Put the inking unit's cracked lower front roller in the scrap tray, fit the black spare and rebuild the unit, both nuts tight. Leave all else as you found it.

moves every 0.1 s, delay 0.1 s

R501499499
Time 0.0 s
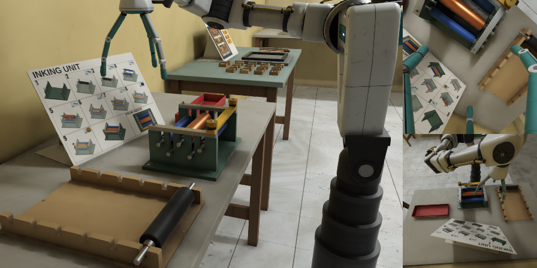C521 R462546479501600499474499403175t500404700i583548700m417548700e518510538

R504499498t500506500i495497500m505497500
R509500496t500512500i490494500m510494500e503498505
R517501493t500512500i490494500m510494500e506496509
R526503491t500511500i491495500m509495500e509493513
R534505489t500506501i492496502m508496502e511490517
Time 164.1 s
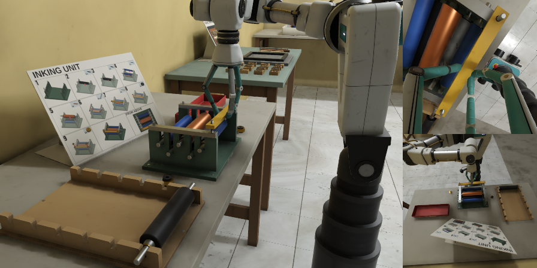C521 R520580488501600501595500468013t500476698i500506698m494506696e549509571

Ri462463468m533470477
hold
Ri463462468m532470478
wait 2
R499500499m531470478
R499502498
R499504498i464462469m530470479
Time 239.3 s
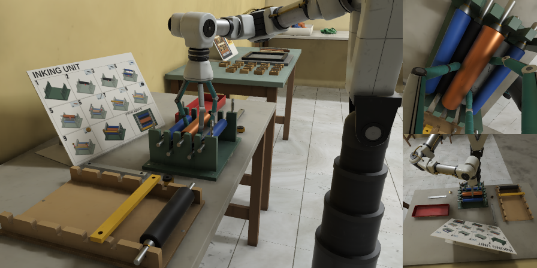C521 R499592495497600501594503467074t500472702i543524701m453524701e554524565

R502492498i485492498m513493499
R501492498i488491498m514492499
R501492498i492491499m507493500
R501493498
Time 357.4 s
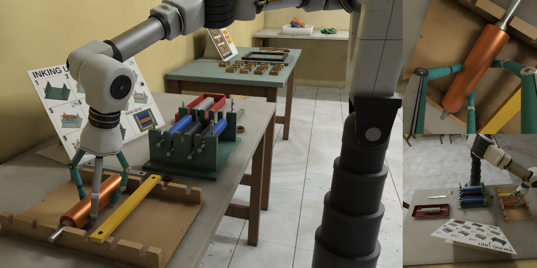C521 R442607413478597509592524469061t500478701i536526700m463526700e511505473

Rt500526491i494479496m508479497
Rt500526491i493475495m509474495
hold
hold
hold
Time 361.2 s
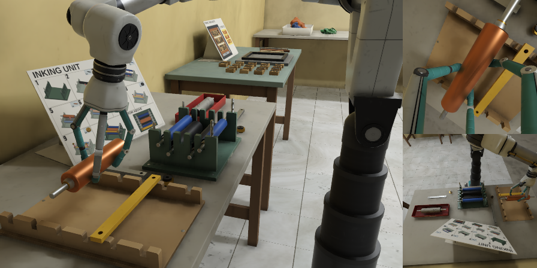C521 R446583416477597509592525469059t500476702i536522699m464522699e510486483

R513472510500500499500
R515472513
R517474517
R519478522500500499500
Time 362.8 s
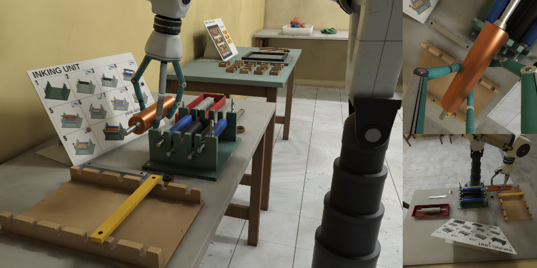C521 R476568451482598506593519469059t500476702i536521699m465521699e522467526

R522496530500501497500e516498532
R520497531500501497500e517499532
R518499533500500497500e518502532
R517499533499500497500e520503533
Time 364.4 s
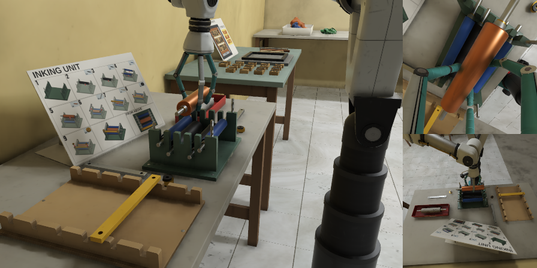C521 R498575494495600502595506468058t500476702i536521699m465521699e548474562

R502515501500500499500e499510502
R501512499e499508502
R501509498e498507500
R500506498e499505500
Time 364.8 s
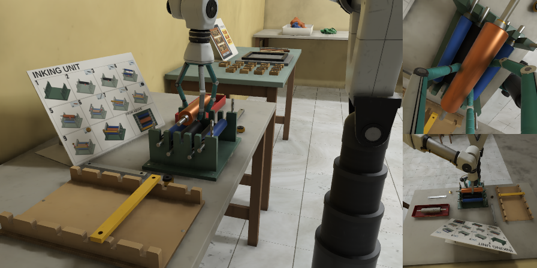C521 R498582495496600502595504468058t500476702i536521699m465521699e546477562

R501502499500500500500e501503501
R501499499e502502502
Re502501501
hold
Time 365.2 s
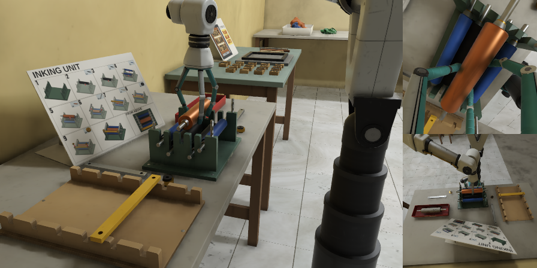C521 R498583495496600502595504468058t500476702i536521699m465521699e546477562

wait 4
R501496498
hold
hold
R501499498
R500501498
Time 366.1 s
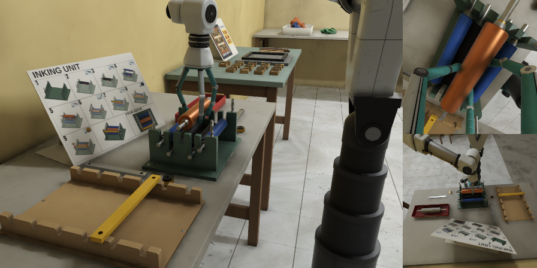C521 R498583494496600502595504468058t500476702i536521699m465521699e546478562

R500503498
R500504498
R501505498
R502506498
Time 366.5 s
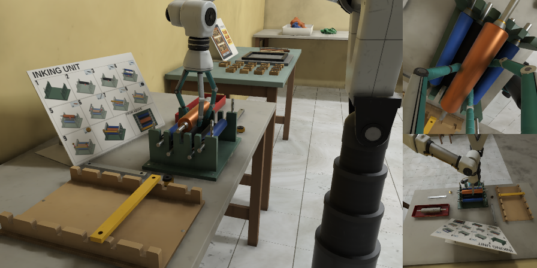C521 R498586494496600502595504468058t500476702i536521699m465521699e545479562

R502506498
R501506498
R500505498
R501505499
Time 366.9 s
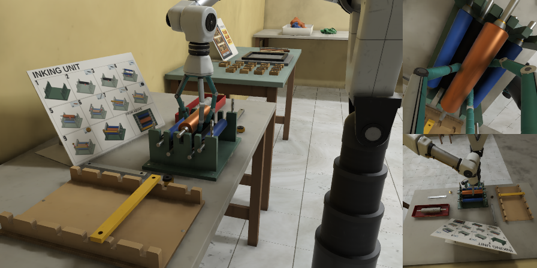C521 R498589494496600502595504468058t500476702i536521699m465521699e544481561

R501504499
R501503499
hold
hold
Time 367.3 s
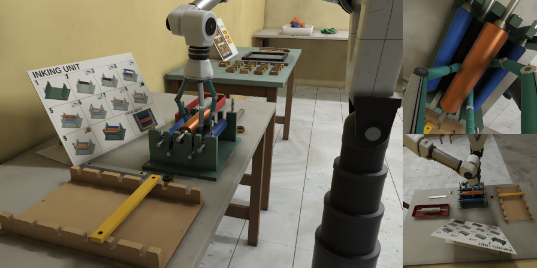C521 R498592494496600502595504468058t500476702i536521699m465520699e544482561

hold
R501497498
R501498498
hold
R501498499
hold
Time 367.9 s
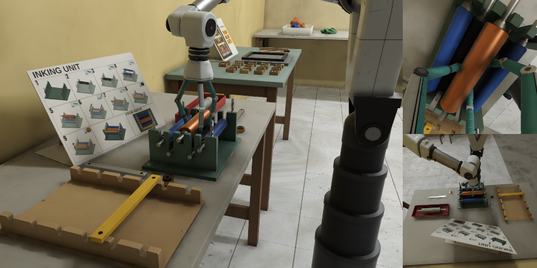C521 R498592494496600502595504468058t500476702i536521699m465520699e544482561

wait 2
Rt500485499i515509500m485509500
Ri522513499m478513499
Rt500485499i524514500m476514500
R501500499500500500500t500492500i512508499m487508499
Rt500504500i495497501m504498501
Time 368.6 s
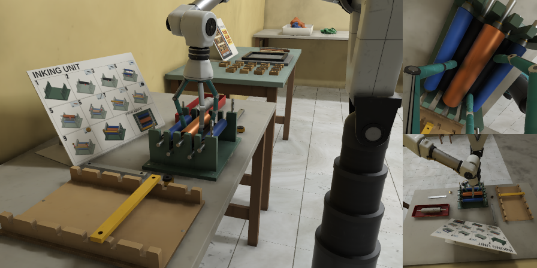C521 R498591494496600502595504468102t500460701i558534699m443533699e544482561

R501501499t500509500i489494501m511494501
Rt500510499i489494501m511494501
Rt500506499i494496500
hold
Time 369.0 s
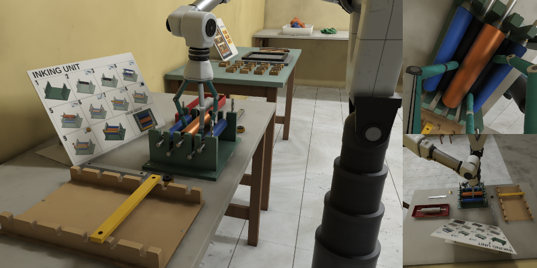C521 R498592494496600502595504468082t500469700i548528699m452528700e544482561

Rt500503499i499499500m501499500
Rt500504499
Rt500505499
hold
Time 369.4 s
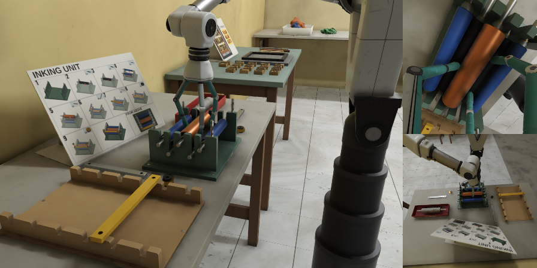C521 R498592494496600502595504468079t500471699i546527699m453527700e544482561

hold
hold
R501494498t500503500
R500489498
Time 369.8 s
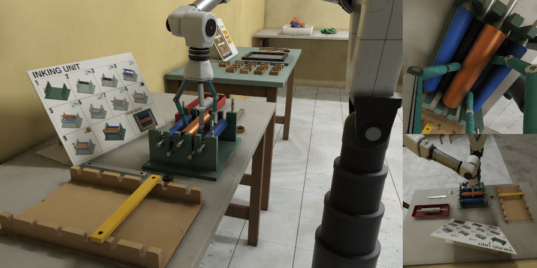C521 R498592494496600502595504468078t500471699i546527699m453527700e544482561

R499483497t500502500
R498478497500499500500e504489501
R495474496500495499500t500498500e503487500
R490471495500489498500
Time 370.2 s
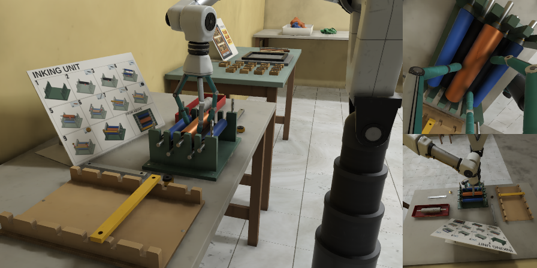C521 R497586493496600502595504469077t500473699i546527699m453527700e545478561

R486470492500484498500t500498500
R482470491500480498500
R481471489500479498500
R480475488500478498500
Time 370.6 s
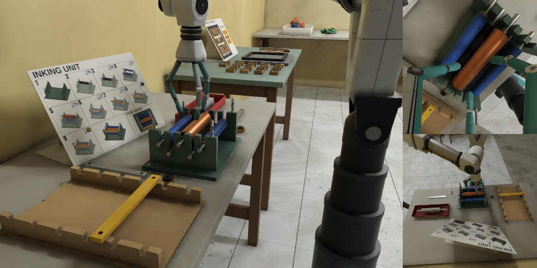C521 R492576491499600501599502489078t500471700i546527699m453527700e542475558

R478483486500479498500
R475491485500479499500
R475497484500479500500
R474499483500478501500
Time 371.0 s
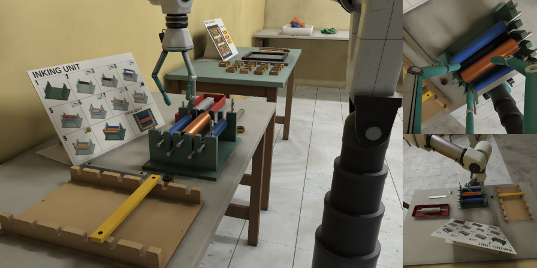C521 R484570487501600501599499515078t500471700i546527699m453527700e536475553

R473499482500478501500
R472500481500479500500
R472500480500479500500
R472500480500479501500e482506476
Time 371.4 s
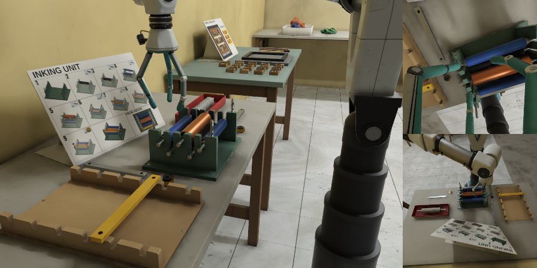C521 R473570481501600501591499542078t500471700i546527699m453527700e529478544

R473499480500479501500e483506476
R473499481500479501500e484507476
R473504482500478501500e484510475
R472511483500478501500
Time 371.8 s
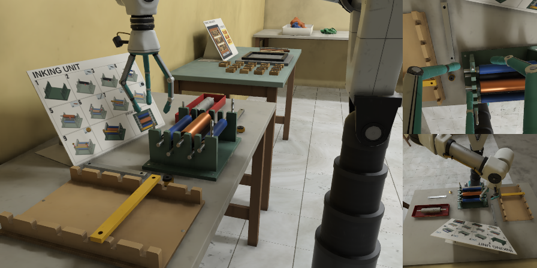C521 R463571474500600501577499564078t500471700i546527699m453527700e523480535

R469518484500479501500
R467522484500479501500
R466525484500479501500
R467527485500479501500
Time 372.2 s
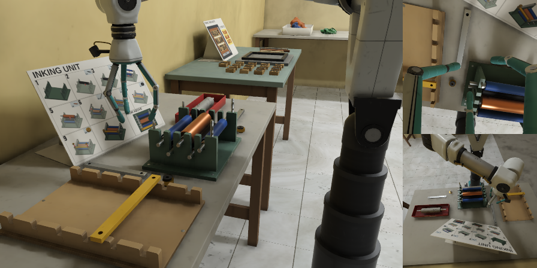C521 R451578469500600501557499582078t500471700i546527699m453527700e516488524

R473530488500483501500
R481534491500487501500
R489534494500492501500
R495532496500495501500
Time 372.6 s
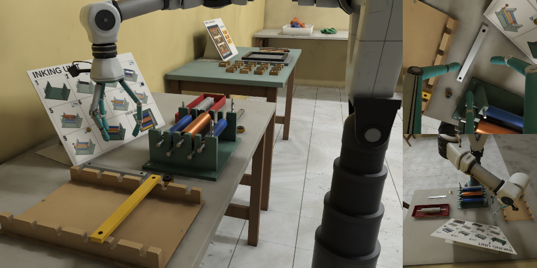C521 R442589465501600500539499592078t500471700i546527699m453527700e513498514

R497527497500497501500
R499523497
R499517497501499501500
R500512498501499501500
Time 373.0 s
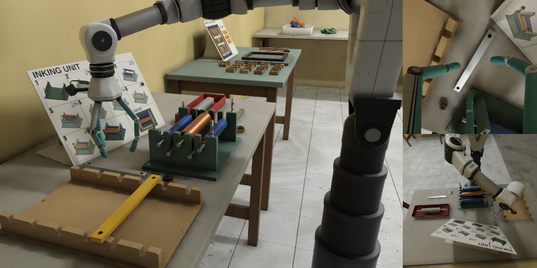C521 R440600464500600500535500594078t500471700i546527699m453527700e512503511

hold
hold
hold
R501502499
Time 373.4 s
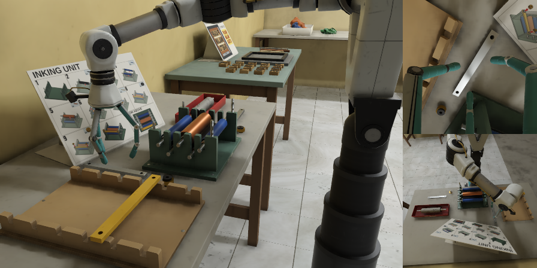C521 R440602464500600501534499594078t500471700i546527699m453527700e512504511

R502506500
R502511501
R502515501
R502516501
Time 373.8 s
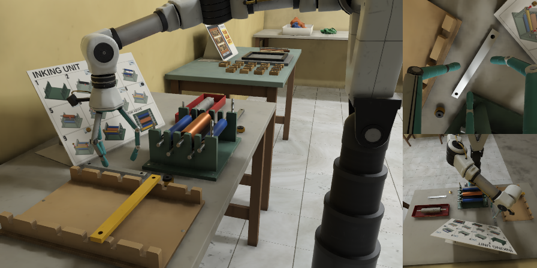C521 R441605464500600501534499594078t500471700i546527699m453527700e513506511

R502516500
R502514500
R502511499
R501507499
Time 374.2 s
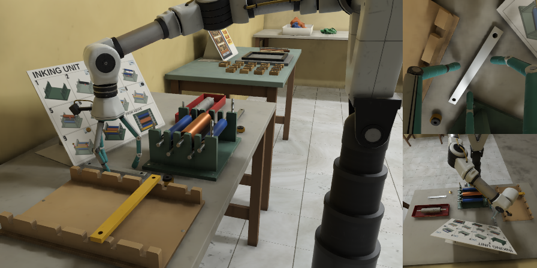C521 R441611465500600501534499594078t500471700i546527699m453527700e513510510

R501505498
hold
hold
hold
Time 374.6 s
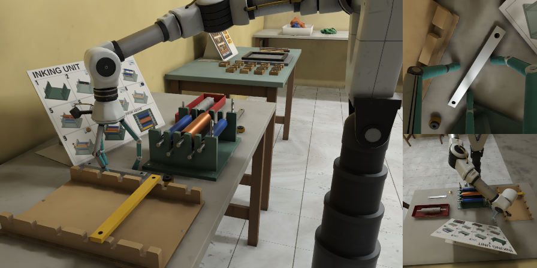C521 R441612465500600501534499594078t500471699i546527699m453527700e513511509

hold
Rt500509500i488493500m510494499
Ri487493500m515491499
Rt500508500i489493500
hold
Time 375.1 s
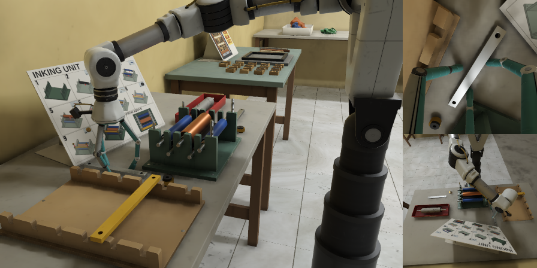C521 R441612464500600501534499594055t500479699i535521699m466520699e513511509

Ri496497500m504497499
Ri495497500m507496499
Ri494496500m508495499
Rm505496499
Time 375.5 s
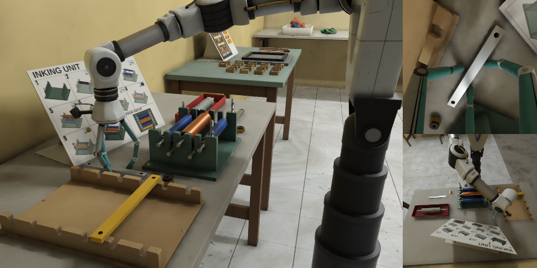C521 R441612465499600501534499594045t500480699i530518700m473517698e513511510

Rt500499501i497498500m500498500
Ri501500500m496499501
hold
Ri506504500m498499501
Ri504502500m501498500
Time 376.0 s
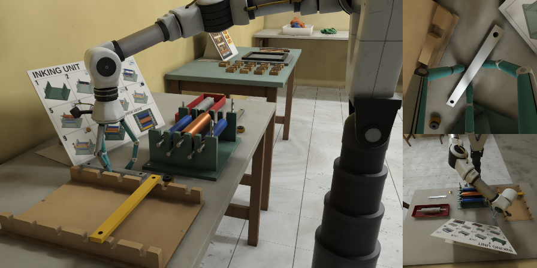C521 R441612465499600501534499594047t500481700i531518700m470516699e513510510

Ri502501500m502498500
Rm502498499
Rm502498499
Ri499500500
Rm502499500
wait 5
R501497499
R502494499
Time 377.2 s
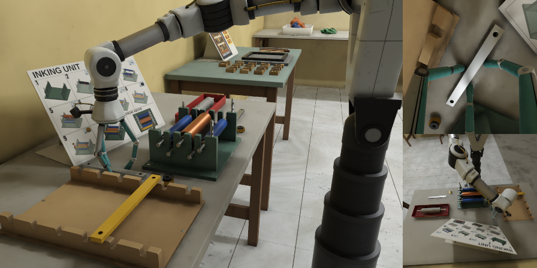C521 R441612465499600501534499594047t500481700i533519700m472516699e513510510

R502489499m497500500
R502485499
R502481499
R502480500
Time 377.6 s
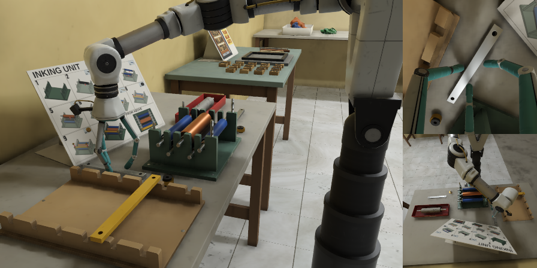C521 R442609465499600501534499594049t500480700i533519700m470515699e513508511

R502482499
R501485499
hold
R500495499
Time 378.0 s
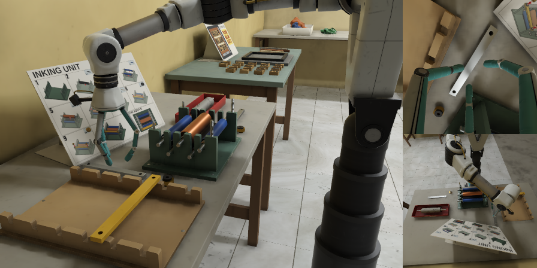C521 R442603465499600501534499594049t500480700i533519700m470515699e513504513

hold
hold
Rt500503499i512506500m487510501
hold
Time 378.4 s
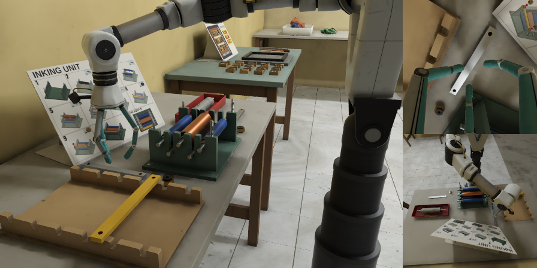C521 R441602465499600501534499594052t500480700i535520700m467517699e513504512

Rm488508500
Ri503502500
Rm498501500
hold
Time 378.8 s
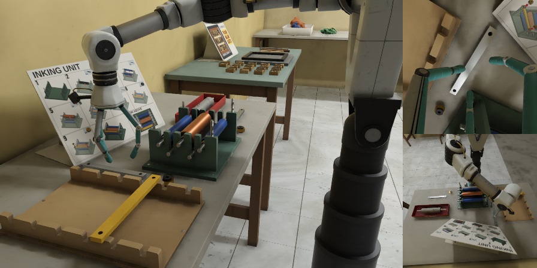C521 R441602465500600501534499594068t500482699i545525700m455526700e513504512

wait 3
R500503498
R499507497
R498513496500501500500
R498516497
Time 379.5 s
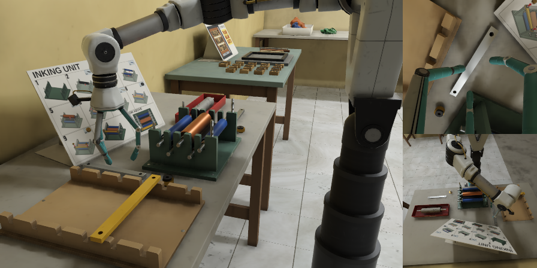C521 R441605464500600501535499594068t500482699i545525700m455526700e513506511

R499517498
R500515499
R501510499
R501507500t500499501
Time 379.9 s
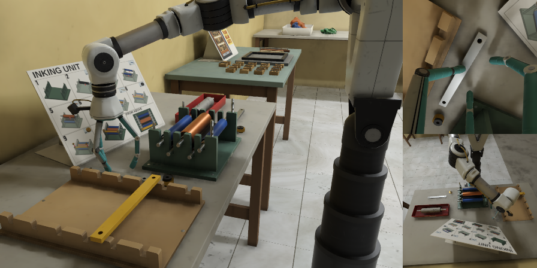C521 R440610463499600500535500594066t500484699i545525700m455526700e513509509

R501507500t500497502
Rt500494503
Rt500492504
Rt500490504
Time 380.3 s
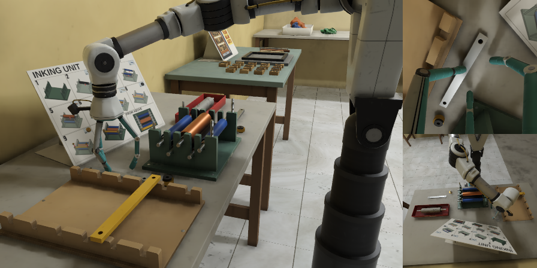C521 R440610463499600500535500594066t500485699i545525700m455526700e513510509

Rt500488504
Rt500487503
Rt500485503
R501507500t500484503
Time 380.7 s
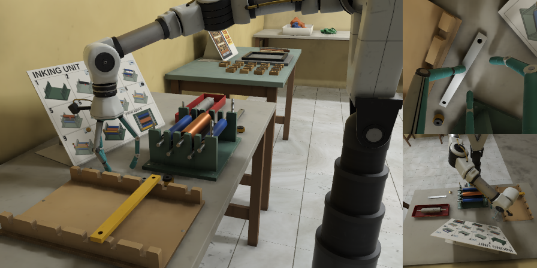C521 R440610464499600500535500594067t500483699i545525700m455526700e513510509

R500501499t500484503
R500494498501501500500
R501486496501503500500t500491503
R504479495501507500500t500502501
